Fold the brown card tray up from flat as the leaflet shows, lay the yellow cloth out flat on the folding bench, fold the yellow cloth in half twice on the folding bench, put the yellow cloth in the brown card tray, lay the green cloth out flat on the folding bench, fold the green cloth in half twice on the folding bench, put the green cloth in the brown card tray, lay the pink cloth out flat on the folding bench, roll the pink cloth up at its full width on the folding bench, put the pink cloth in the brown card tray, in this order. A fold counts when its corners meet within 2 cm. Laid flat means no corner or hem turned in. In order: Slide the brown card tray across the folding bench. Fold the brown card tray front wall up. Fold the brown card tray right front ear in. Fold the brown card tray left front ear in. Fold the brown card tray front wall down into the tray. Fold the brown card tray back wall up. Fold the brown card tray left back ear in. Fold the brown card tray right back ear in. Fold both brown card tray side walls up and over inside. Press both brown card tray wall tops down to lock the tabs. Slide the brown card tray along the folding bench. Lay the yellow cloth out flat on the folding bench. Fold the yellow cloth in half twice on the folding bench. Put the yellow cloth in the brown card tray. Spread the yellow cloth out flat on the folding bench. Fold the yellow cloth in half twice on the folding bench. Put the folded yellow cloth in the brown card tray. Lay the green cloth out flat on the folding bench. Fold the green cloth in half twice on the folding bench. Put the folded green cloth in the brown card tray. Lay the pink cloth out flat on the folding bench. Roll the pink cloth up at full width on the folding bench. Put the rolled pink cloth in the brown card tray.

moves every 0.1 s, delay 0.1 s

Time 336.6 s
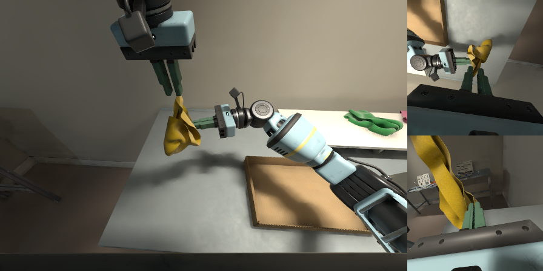C546 R490579338401514492492500600002e596586287 L484541321508598518401506515019e410493279 E500546

hold
R501499500500500499500 L498499500500501500500e497504503
R505495500501501495500 L491500501501505499500e486513504
R509490501501502490500e515475506 L482501502502510497500
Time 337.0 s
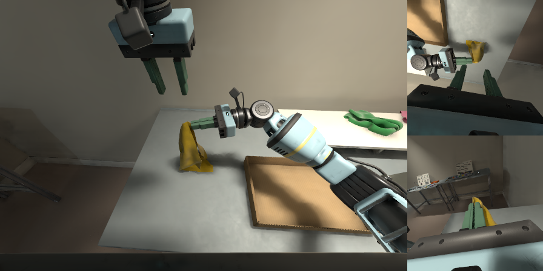C546 R490579338401514492492500600002e596586287 L484541321508598517401506516040e410494280 E500546

R510489501501502487500 L478502501502512496500
R510486501502502487500 L478499500502513496500
R511491500502502488500 L478502501502513497500
R512489501502503488500 L478501503502512497500
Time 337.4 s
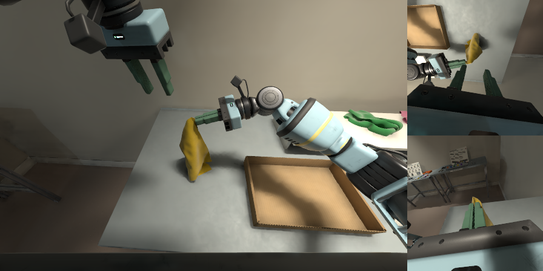C546 R494575339405531496495499600002e602574290 L475541322517597518406510533040e398500279 E500546

R513488501501503487500 L478501502502512497500
R512488501501502487500 L479502501502512496504
R510488500502501487500 L489509502504511495500
R509488500502502485500 L501516503505509493500
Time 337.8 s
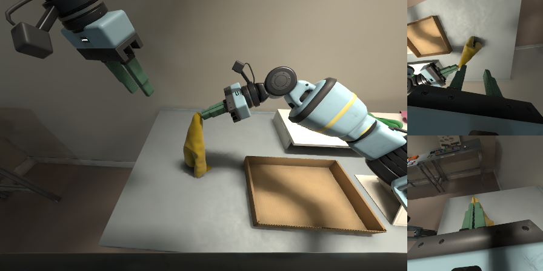C546 R500569339413549500499497600002e605563291 L466541323525595518415513550043e387507275 E500546

R509487500502502485500e498467506 L506518503505509492500
R508486500502502485500 L505518503506509492500
R508487501502502485500 L504519503506508492500
R508487501502502485500 L504519502506508492500
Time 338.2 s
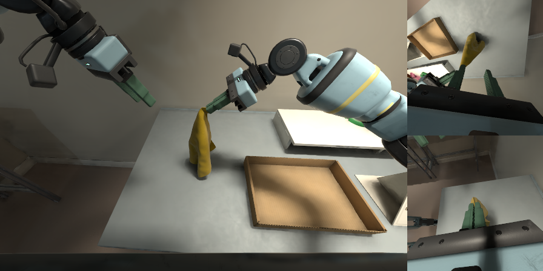C546 R504564339426567505501494600002e605549293 L467549324538590521425518563044e380515274 E500546

R508488500501501485500 L504518502506509492500
R509487500501501485500 L504518502506509492500
R510486500502502485500 L505519502506508491500
R509486499502502485500 L505519501506508491504e490517494
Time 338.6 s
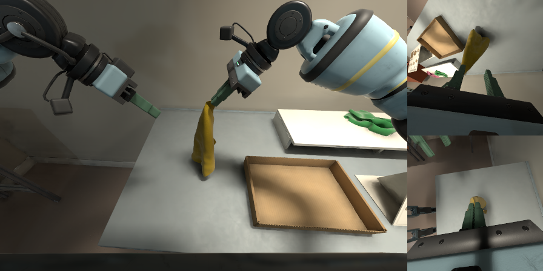C546 R508558339443582508501492600002e600538295 L469557325552582523436520574044e375524273 E500546

R509486499502502485500 L505518500506509492500
R510486499502502485500 L505518500506509492500
R510487499502502485500 L504519501506508492500
R510486500502501485500 L504518502506508492500
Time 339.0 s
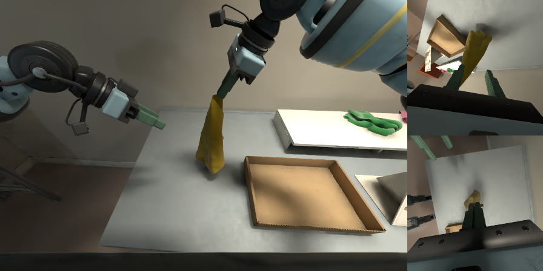C546 R512552339464592512502488599002e595527296 L471566326565573522449520584048e371533271 E500546

R509486500502501485500 L504518501506509492500
R510485501502502484500e483475497 L504518501506509492500
R510484501502502485500 L504517501506509492500
R509485500502502486500 L504517502506509491500
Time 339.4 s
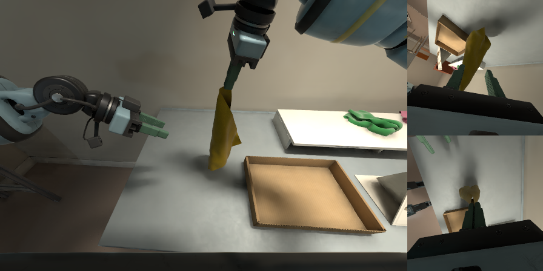C546 R516546339486598515501485599002e588517296 L473574326576562519463517592048e369542270 E500546

R505492500501501491500 L504518502505508491500
L504518501506508492500
R501500500 L505518500506509492500
L505518500506509492505
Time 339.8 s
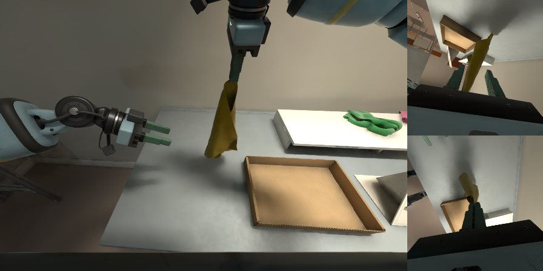C546 R519542339500599517501483599002e583512295 L475582327585550513478512597048e369552269 E500546

L504517500506509492500
L503518499506509492500
L503518499506509492497
L503516500506508492500
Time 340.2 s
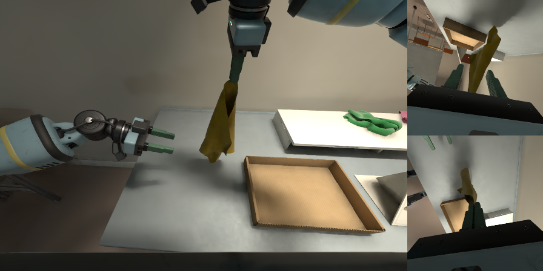C546 R519542339500599517501483599002e583512295 L476590327592538505493505600053e371563270 E500546

L502510500504505495500
L501503500
hold
hold
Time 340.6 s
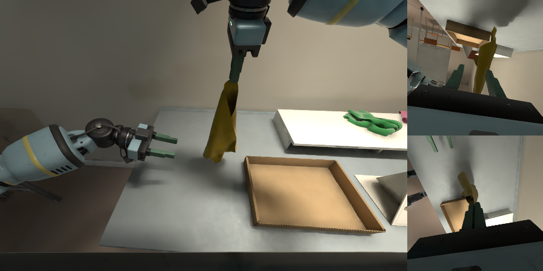C546 R519542339500599517501483599002e583512295 L477595327595531499501500600050e374570270 E500546

hold
hold
hold
hold
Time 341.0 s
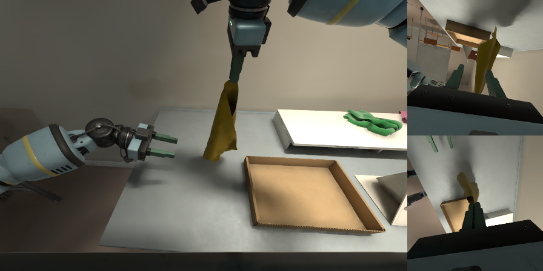C546 R519542339500599517501483599002e583512295 L477594327595531499501500600050e374570270 E500546

hold
hold
hold
hold
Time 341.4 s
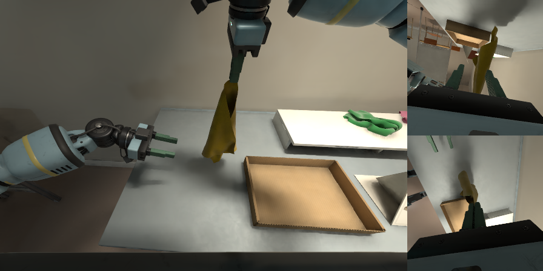C546 R519542339500599517501483599002e583512295 L477594327595531499501500600050e374570270 E500546

hold
hold
hold
hold
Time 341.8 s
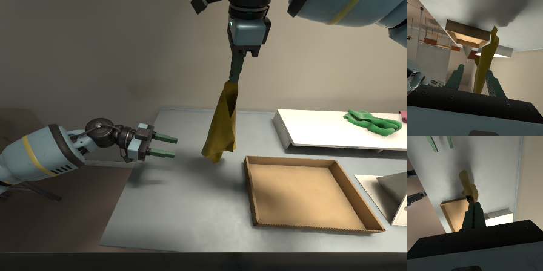C546 R519542339500599517501483599002e583512295 L477594327595531499501500600050e374570270 E500546

hold
hold
hold
hold
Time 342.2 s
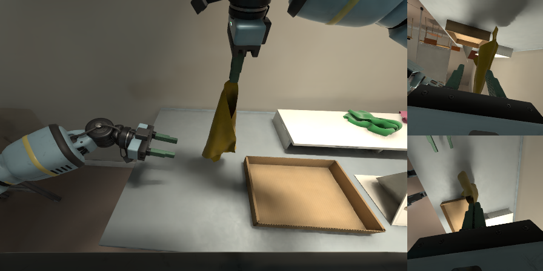C546 R519542339500599517501483599002e583512295 L477594327595531499501500600050e374570270 E500546

hold
hold
hold
hold
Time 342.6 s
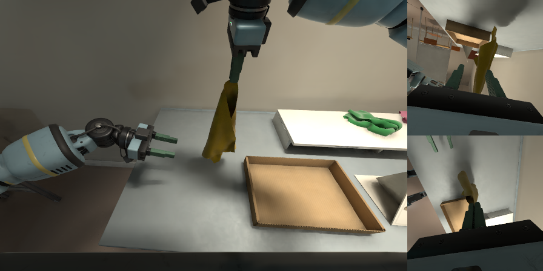C546 R519542339500599517501483599002e583512295 L477594327595531499501500600050e374570270 E500546

hold
hold
hold
hold
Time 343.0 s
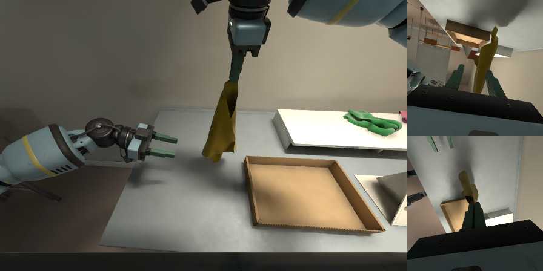C546 R519542339500599517501483599002e583512295 L477594327595531499501500600050e374570270 E500546

hold
hold
hold
hold
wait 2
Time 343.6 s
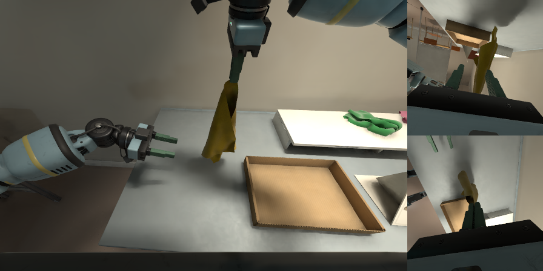C546 R519542339500599517501483599002e583512295 L477594327595531499501500600050e374570270 E500546

R500500500500507501500
R500500499500513502500 L501500501
R500499498500515503500 L502500501
R500499499500515503500 L502500501500500499503
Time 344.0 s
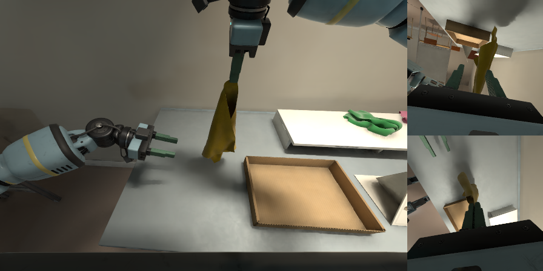C546 R519542339500599517513483598002e583512295 L478594327595531499501500600050e374570270 E500546

R500499499500515503500 L502501501
R500500498500515502500 L501501501500500500495
R500500498500515502500e501495497 L501500501500500500500
R500499499500515503500 L502500501e500499502
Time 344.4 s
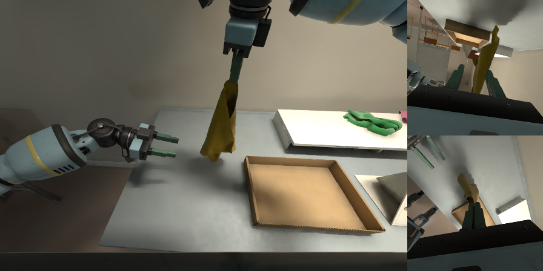C546 R519542338500599517536484592002e584512294 L478595328595531499501500600048e374570271 E500546

R500499499500515503500 L502500500500500499500e500498502
R500498498500515503500 L502500501
R500500499500515502500
R500499499500515502500 L502500501
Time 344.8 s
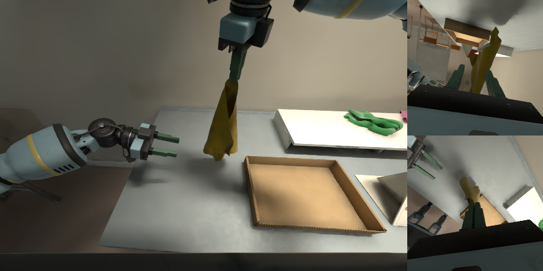C546 R519541337500598517557486581002e584510293 L479594328595530499501500600048e374570271 E500546

R500499498500515503500 L502500501500500500503
R500499498500515503500 L502500501500500499500
R500499499500514503500 L501500500500500499494
R499500499500514503500 L501500500
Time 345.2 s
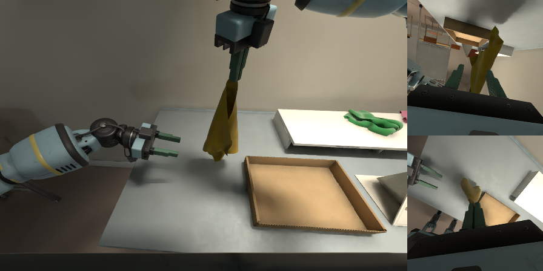C546 R519540337500598517575489565002e584509293 L480594328596529499501500600051e375570272 E500546

R500500499500515502500 L501500501
R500499499500515502500e500495497 L502501501
R500499499500515503500
R500499499500515503500 L502501500500500499500
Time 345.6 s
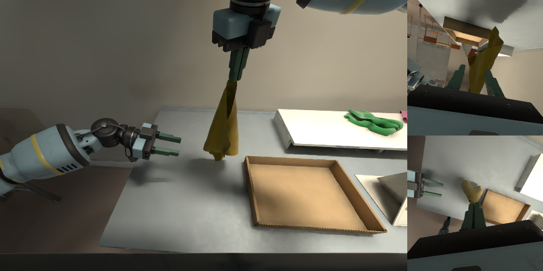C546 R519540336500598518588492547002e584508292 L480594328596529499501500600045e375570272 E500546

R500499499500515503500 L502500501500500499503
R500499498500515503500
R501499498500515502500 L501500500500500500496
R500499499500515502500 L502500500
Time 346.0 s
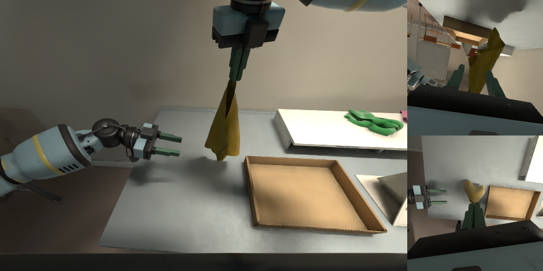C546 R519540335500598518597496525002e585507291 L481594328596528499501500600048e376571272 E500546

R500500499500515503500 L502501500
R500500499500515503500 L502501501500500499500
R500500498500515503500e500495497 L502501501
R499499498500514503500e500494497 L502501501
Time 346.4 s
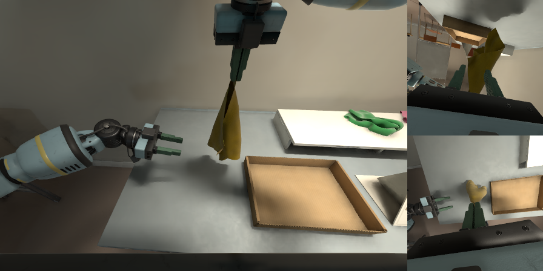C546 R519539335500598518600500501002e585506291 L482595328596527499501500600043e376571273 E500546

R500499498500515503500
R500499498500515502500 L501499501500500500503
R501502499499515502500 L502502500
R500498499500515503500 L502500501500500499494
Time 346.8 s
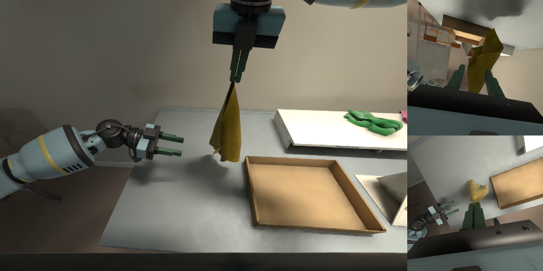C546 R519540334500598517598504479002e585505290 L483595329596527499501500600046e377572273 E500546

R500498499500515503500
R500499499500513502500 L501500500
R500500499500508501500
L501500500
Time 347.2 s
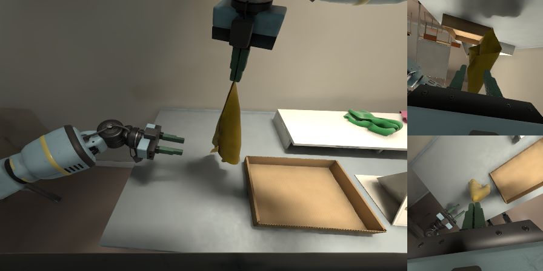C546 R519539334500598517591507459002e585504290 L483595329597526499501500600040e378572273 E500546

R500500500
hold
hold
hold
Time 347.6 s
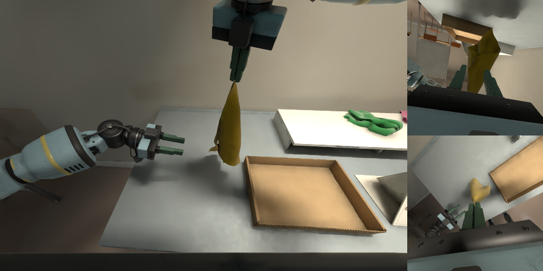C546 R519539334500598517590507458002e585504290 L483595329596526499501500600040e378572274 E500546

hold
hold
hold
hold
hold
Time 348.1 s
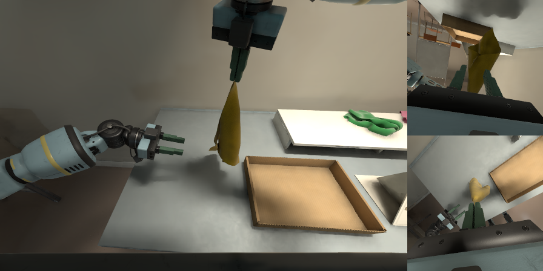C546 R519539334500598517590507458002e585504290 L483595329596526499501500600040e378572274 E500546

hold
hold
hold
hold
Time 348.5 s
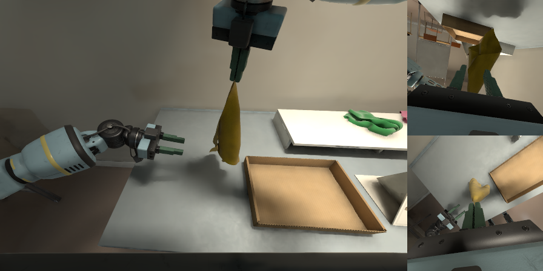C546 R519539334500598517591507458002e585504290 L483595329596526499501500600040e378572274 E500546

hold
hold
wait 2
L510500498500498498503
L521501495500496497497
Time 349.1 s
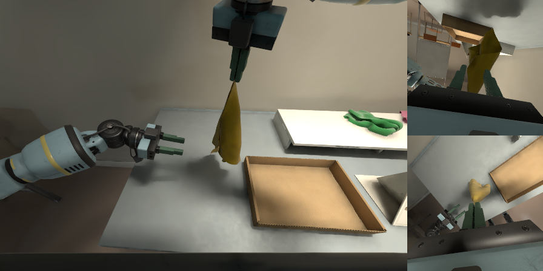C546 R519539334500598517591507458002e585504290 L484595329597526500500500600040e378572274 E500546

L525502493500496496500
L523503493501496496494
L523502494501496496500
L523502495500497497500
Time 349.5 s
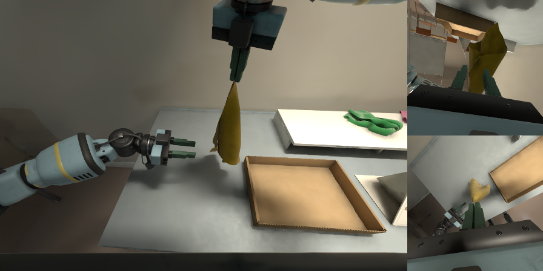C546 R519539334500598517591507458002e585504290 L494596326598520506494499600036e380576275 E500546

L521501497500498498500
L519501500
L518501501
L517501501
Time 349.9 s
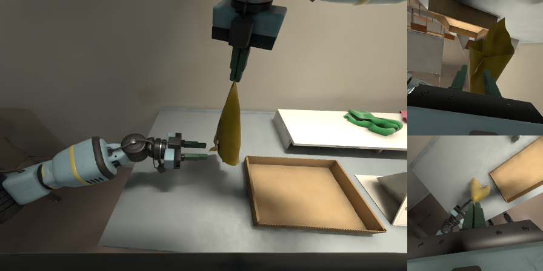C546 R519539334500598517591507458002e585504290 L504597325598518508492499600036e385579278 E500546

L516501501
L516501501
L510501501
L503500500
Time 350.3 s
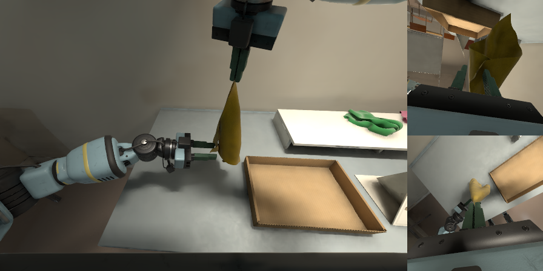C546 R519539334500598517591507458002e585504290 L511597326598518508492500600036e390580282 E500546

hold
L499500500500500500488
hold
L500500500
